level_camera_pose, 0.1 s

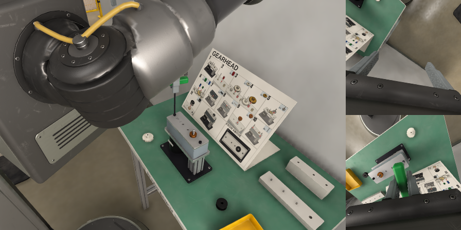R 4 445 613, 0 100 0, -26 0 97, 17. L -179 298 927, 0 100 0, -83 0 55, 110. Base. Camera 1554, 0 68 73, 100 0 0
R501611403500600500474500597017 L455574482500600500417500555110 B500500500

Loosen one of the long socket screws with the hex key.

R502612404499600499453500588000 L456575482
